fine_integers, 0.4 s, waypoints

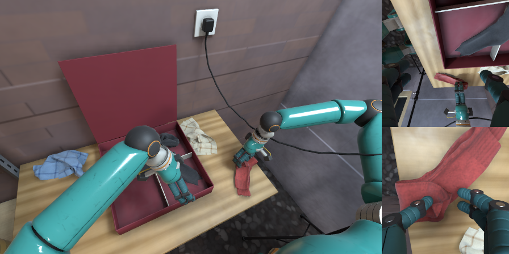R 474 -149 774, -1 15 -99, -10 98 15, 37, tips 0 -28 146, 12 27 147, -12 27 147. L 440 154 916, -7 -40 -91, 99 -17 -1, 109, tips 0 64 146, 12 -63 147, -12 -63 146. Base. Camera 224 278 1447, 56 -34 -75, -43 -90 8
47369,-14854,77398,1535,-31276,-2332,3741,0,-2792,14577,1152,2657,14693,-1152,2661,14672,44022,15396,91557,21723,18304,-4662,10930,0,6374,14584,1151,-6270,14710,-1152,-6260,14640,0,0,0

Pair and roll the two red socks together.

47439,-14842,78014,1188,-31431,-623,4336,0,-3093,14577,1151,2958,14693,-1151,2961,14673,44002,15415,91543,21725,18303,-4662,11008,0,6396,14578,1151,-6309,14702,-1152,-6345,14702,2,-1,0
